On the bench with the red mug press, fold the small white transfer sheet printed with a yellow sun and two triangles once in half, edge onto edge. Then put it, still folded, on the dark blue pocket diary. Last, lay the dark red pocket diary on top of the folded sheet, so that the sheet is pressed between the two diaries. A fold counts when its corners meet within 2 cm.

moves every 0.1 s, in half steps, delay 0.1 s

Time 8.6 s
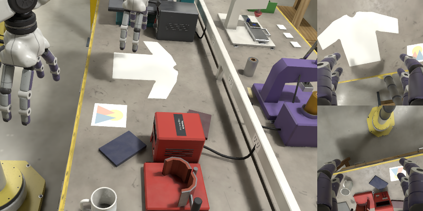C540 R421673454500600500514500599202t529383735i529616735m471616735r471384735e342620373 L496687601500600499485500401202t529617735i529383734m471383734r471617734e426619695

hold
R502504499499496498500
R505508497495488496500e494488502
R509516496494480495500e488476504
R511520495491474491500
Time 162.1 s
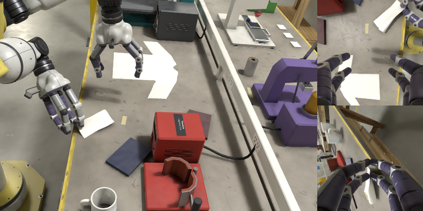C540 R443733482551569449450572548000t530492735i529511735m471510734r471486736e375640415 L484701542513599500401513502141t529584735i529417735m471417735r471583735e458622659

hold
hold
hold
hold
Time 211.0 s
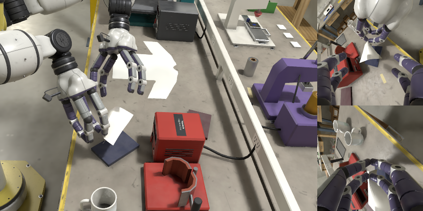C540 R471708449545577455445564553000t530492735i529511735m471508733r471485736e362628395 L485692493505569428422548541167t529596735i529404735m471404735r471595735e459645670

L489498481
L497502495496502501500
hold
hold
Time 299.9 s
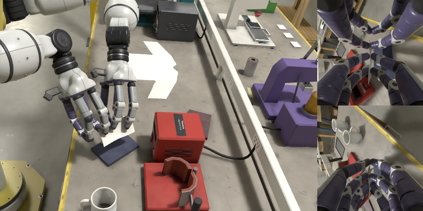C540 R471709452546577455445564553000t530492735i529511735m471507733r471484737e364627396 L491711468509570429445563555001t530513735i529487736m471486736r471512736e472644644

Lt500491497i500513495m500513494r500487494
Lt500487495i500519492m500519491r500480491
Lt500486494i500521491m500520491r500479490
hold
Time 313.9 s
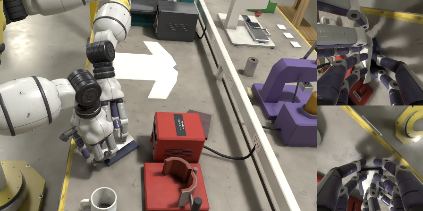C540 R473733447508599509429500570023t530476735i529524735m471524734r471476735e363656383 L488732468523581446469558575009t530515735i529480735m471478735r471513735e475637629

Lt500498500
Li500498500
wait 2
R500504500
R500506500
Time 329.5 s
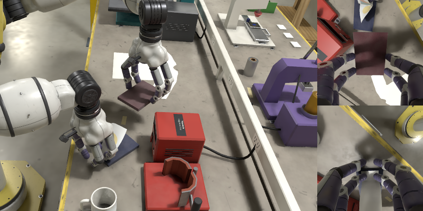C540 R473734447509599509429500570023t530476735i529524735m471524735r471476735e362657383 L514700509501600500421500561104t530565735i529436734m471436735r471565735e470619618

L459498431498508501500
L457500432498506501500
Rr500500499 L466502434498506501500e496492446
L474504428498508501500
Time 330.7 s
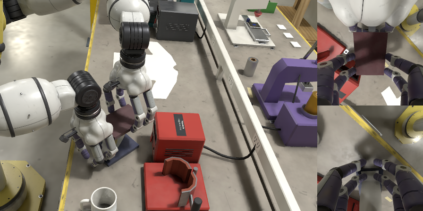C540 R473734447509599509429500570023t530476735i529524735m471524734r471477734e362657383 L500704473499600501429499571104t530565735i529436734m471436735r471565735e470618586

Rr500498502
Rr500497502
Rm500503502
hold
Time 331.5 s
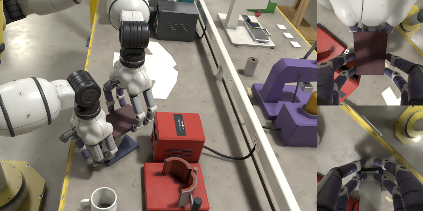C540 R473734447509599509429500570023t530476735i529524735m471524734r471477734e362656382 L500703473500600500429500571104t530565735i529436734m471436735r471565735e470618587

Rr500495502
Rr500495501
Rr500494501
hold
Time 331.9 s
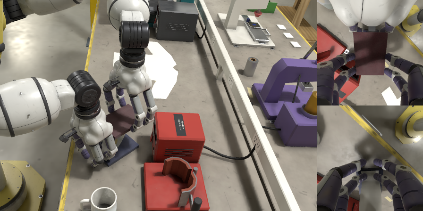C540 R473734447509599509429500570023t530476735i529524735m471524734r471477735e362656382 L500703473500600500429500571104t530565735i529436734m471436735r471565735e470618587

hold
hold
hold
Rm500504502 L500508500
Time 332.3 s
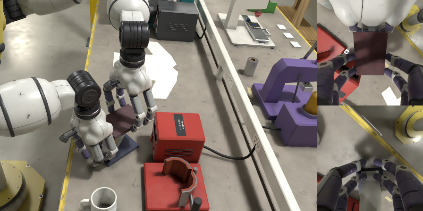C540 R473734447509599509429500570023t530476735i529524735m471524734r471475734e362656382 L500703473500600500429499571104t530565735i529436734m471436735r471565735e470618587

L501514502500498500500
L503516508500494500500
L501512516500488500500
Rr500497502 L499508523498482501500
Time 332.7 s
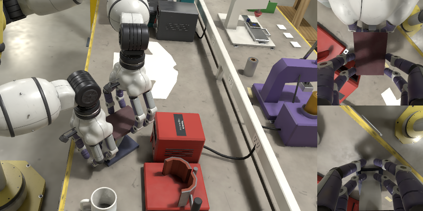C540 R473734447509599509429500570023t530476735i529524735m471524735r471475734e362656382 L500706474500600500427500569104t530565735i529436734m471436735r471565735e470619589

Rm500505502 L498508528498478501500
L499508530500478500500
L497510527501478502500
L494510523500480503500
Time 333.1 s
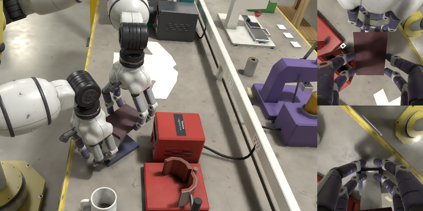C540 R473734447509599509429500570023t530476735i529524735m471524735r471475735e362656382 L499708480501600500417500556104t530565735i529436734m471436735r471565735e471618595

L496512522500482503500
Rr500497501 L499514516501488502500e499496513
L499514508501492502500
L500514503
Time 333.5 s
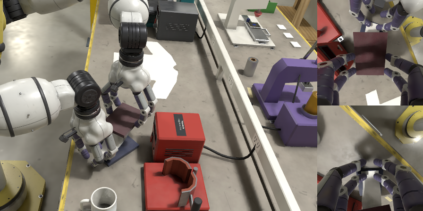C540 R473734447509599509429500570023t530476735i529524735m471524735r471475735e362656382 L499710484500600500411500546104t530565735i529436734m471436735r471565735e471618598

Rm500504501 L500516500
L504520495500508500500
L505518489500512500500
L504510492
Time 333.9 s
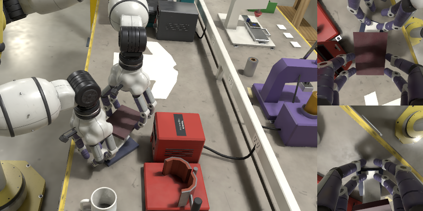C540 R473734447509599509429500570023t530476735i529524735m471525734r471475735e362656382 L499714484500600500412500547104t530565735i529436734m471436735r471565735e472619598

hold
L500500500
hold
L502502499500502500500
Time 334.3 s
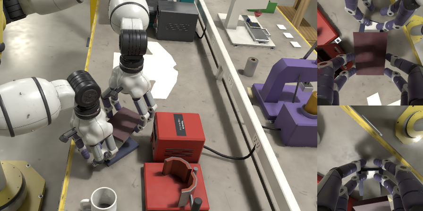C540 R473734447509599509429500570023t530476735i529524735m471525734r471476734e362656382 L499716483499600500413499550104t530565735i529436734m471436735r471565735e472620597

L503508493500508500500
L502518486498516501500
L502524482500518500500
Rm500503502 L502528479500518500500
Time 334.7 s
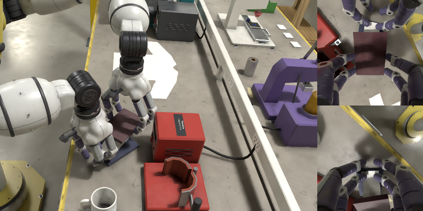C540 R473734447509599509429500570023t530476735i529524735m471525734r471476734e362656382 L499718481499600500417499556104t530565735i529436734m471436735r471565735e473623594

L501524477499518498500
Rr500498501 L501526480499518498500
L501526484499514498500
L501524487498510501500
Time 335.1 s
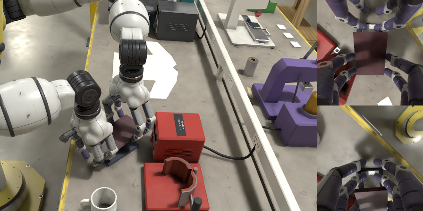C540 R473734447509599509429500570023t530476735i529524735m471524735r471475735e362656382 L500723477499600501426499567104t530565735i529436734m471436735r471565735e474626590

L500512493
L500502497499502498500
L502498499499500498500e496490501
L500498500
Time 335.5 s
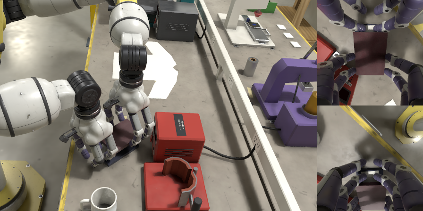C540 R473734447509599509429500570023t530476735i529524735m471525735r471475735e362656382 L500726475500600500428500570104t530565735i529436734m471436735r471565735e474627589

hold
hold
Rr500499501
hold
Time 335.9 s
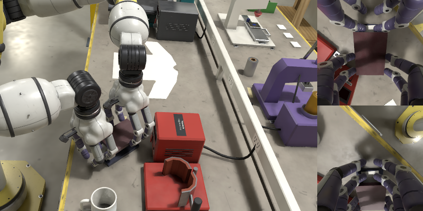C540 R473734447509599509429500570023t530476735i529524735m471525735r471475735e362657382 L500726475500600500428500569104t530565735i529436734m471436735r471565735e473626589

Rm500503501
L500498500
hold
Rm500502501
hold
L500504500500502500500
L500512497
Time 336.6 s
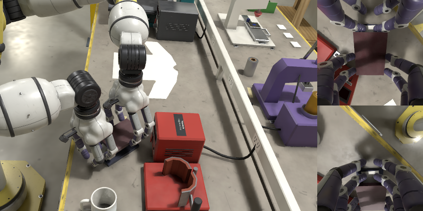C540 R473734447509599509429500570023t530476735i529524735m471525735r471476735e362657382 L499726475500600500428500569104t530565735i529436734m471436735r471565735e473626589

L502520496500502500500
L502522496
L502520496
Rm500501501 L503516498
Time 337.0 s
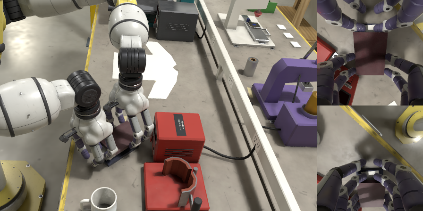C540 R473734447509599509429500570023t530476735i529524735m471525735r471476735e362657382 L500730475500600500429499570104t530565735i529436734m471436735r471565735e474629588

L502512499
L502510499
L502508499
L502508499
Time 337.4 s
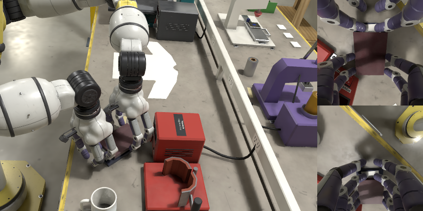C540 R473734447509599509429500570023t530476735i529524735m471525735r471476735e362657382 L500732474500600500429500570104t530565735i529436734m471436735r471565735e474630588

L500506500
hold
hold
Rm500501501
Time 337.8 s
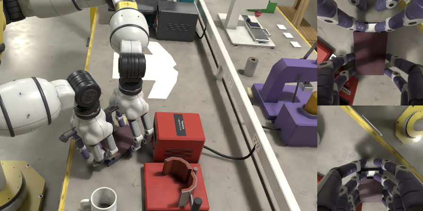C540 R473734447509599509429500570023t530476735i529524735m471525735r471476735e362657382 L500733474500600500429500570104t530565735i529436734m471436735r471565735e474630588

hold
R500506500
R499500498
R498494497r500499500
R495488493
R491486491m500500499r500501500
R486490488m500499499r500501500
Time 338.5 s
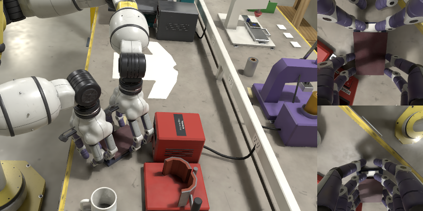C540 R472733446508599509429500570023t530476735i529524735m471525736r471475735e362656382 L500733474500600500429500570104t530565735i529436734m471436735r471565735e474630588

R481500484
R482506481
R484510484
R490512490
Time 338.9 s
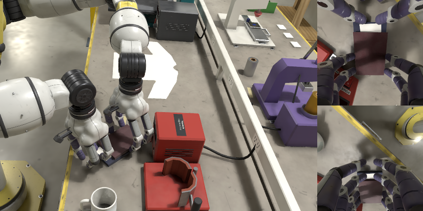C540 R469733443509599508429501570023t530476735i529524735m471525735r471475735e358656377 L500733474500600500429500570104t530565735i529436734m471436735r471565735e474630588

R493514493
R498514497
R499510498
hold
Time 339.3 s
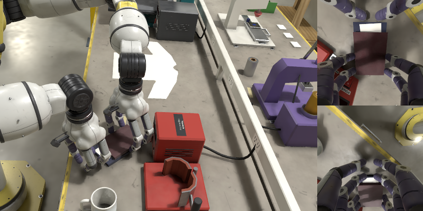C540 R467735441508599508429500570023t530476735i529524735m471525735r471475735e358657376 L500733474500600500429500570104t530565735i529436734m471436735r471565735e474630588

hold
hold
L500496500
L499492498
L494492492
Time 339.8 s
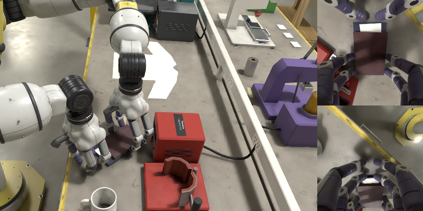C540 R467736441508599508429500570023t530476735i529524735m471525735r471475735e358657376 L500733474500600500429500570104t530565735i529436734m471436735r471565735e474630588

L488494486
L483498483
L481498479
L483500480500502500500
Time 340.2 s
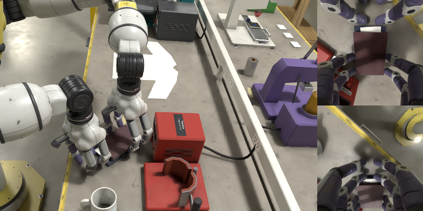C540 R467736441508599508429500570023t530476735i529524735m471525735r471475735e358657376 L498732472500600500429500570104t530565735i529436734m471436735r471565735e474630586

L486500483
L491502491
L497504495498500501500
L500506500
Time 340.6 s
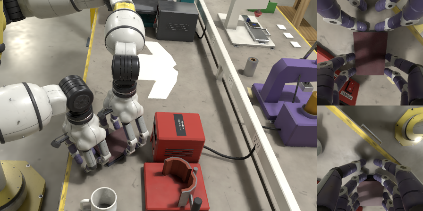C540 R467736441508599508429500570023t530476735i529524735m471525735r471475735e358657376 L495732469500600501429500571104t530565735i529436734m471436735r471565735e474630583

hold
L500502500e499494498
hold
hold
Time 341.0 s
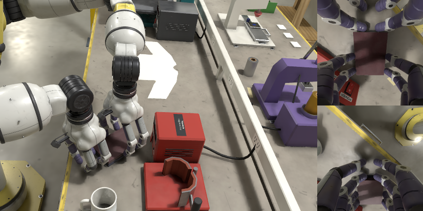C540 R467735441508599508429500570023t530476735i529524735m471525735r471475735e358657376 L495733468499600500429500571104t530565735i529436734m471436735r471565735e474629583

hold
hold
R491488494t500495500i500506500m500505500r500495500 Lt500486498i500521497m500521497r500479497
R482474488t500483500i500517500m500517500r500483500 Lt500495500i500507500m500507500r500493500
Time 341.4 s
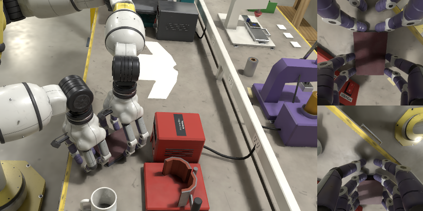C540 R467736441508599508429500570023t530476735i529524735m471525735r471475735e358657376 L495733468499600500429500571104t530565735i529436734m471436735r471565735e474629583

R472456488t500472500i500528500m500528500r500472500 Lt500501500i500499500m500499500r500501500
R465446493t500469500i500534500m500534500r500465500 L500498500t500503500i500497500m500497500r500503500
R462440498t500477500 L501482502t500505500i500495500m500495500r500505500
R462438498 L500460503t500512500i500488500m500487500r500512500
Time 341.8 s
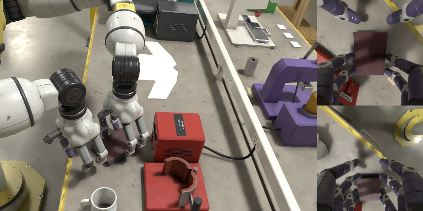C540 R462728439509599508429501570078t530447735i529551735m471551735r471449735e354653372 L495733468500600500429500571108t530567735i529433735m471434735r471567735e474629583

R457442505r500496499 L496438505t500510500i500490500m500489500r500510500
R455446512m500502500 L491428509t500506500m500494500r500506500
R455446517 L483424517r500501500e487460516
R455446517 L477422526
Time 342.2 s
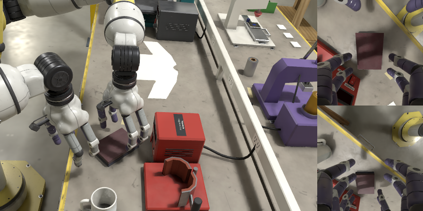C540 R453715440510599508429501570103t530436735i529564735m471564735r471436735e349646367 L494722469500600499429500571129t530578735i529423735m471423735r471578735e472625586

R453446516e483466493 L476432539500498500500t500499500
R455446517 L481442550499496498500
R455446517 L486454564497496495500
R455448517 L490460573495496493500
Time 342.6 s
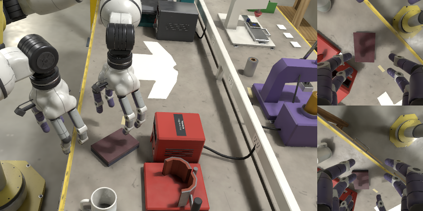C540 R444704444510599508429502570103t530435735i529564735m471564735r471436734e344639365 L490707477502600498428502570129t530577735i529423735m471423735r471578735e470617595

R451450517 L492462579494496495500e491480595
R451452520 L492462579495494496500
R449456521 L491462577495494496500
R449458521 L492464579497494495500
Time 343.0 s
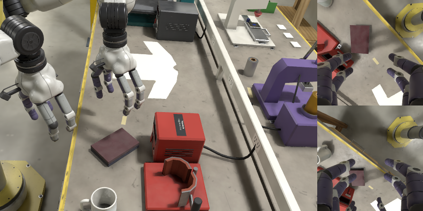C540 R434693447510599508429502570103t530435735i529564735m471564735r471436734e340633363 L488699492508599493427511567129t530577735i529423735m471423735r471578735e468612616

R459466519 L494466578498496497500
R472476512 L497466576498494497500e480498583
R486490505 L506472579498494497500
L517478581498494497500
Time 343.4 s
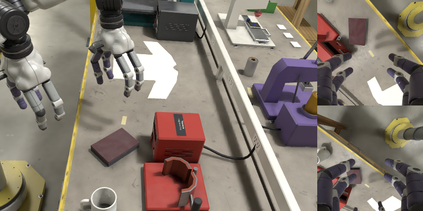C540 R425686451510599508429501570103t530435735i529564735m471565735r471436734e336629361 L487690510514598488424519563129t530577735i529423735m471423735r471578735e463613641

L523482582499492498500e480518575
R501500502 L525482580499492498500
L524480579500492497500
L522484577499494496500e477522565
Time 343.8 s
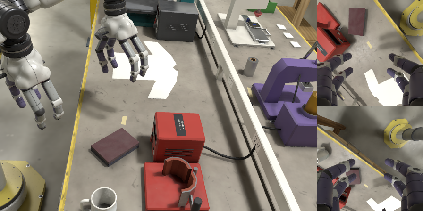C540 R424686451508599509429500570103t530435735i529564735m471565735r471436734e337629362 L491686527518597485422523558129t530577735i529423735m471423735r471578735e458619658

L519488562500494497500
L514492544502496499500
L508496521
hold
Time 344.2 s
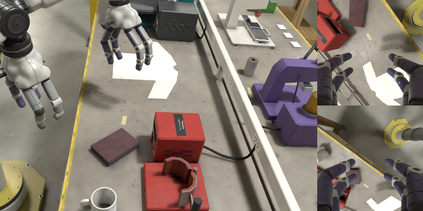C540 R424685451508599509429500570103t530435735i529564735m471565735r471436734e337629362 L494684539520597484421526556129t530577735i529423735m471423735r471578735e455622666

hold
hold
hold
hold
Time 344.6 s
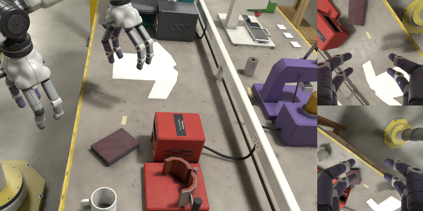C540 R424685451508599509429500570103t530435735i529564735m471565735r471436734e337629362 L495684539520597485421525556129t530577735i529423735m471423735r471578735e455622666

hold
hold
hold
hold
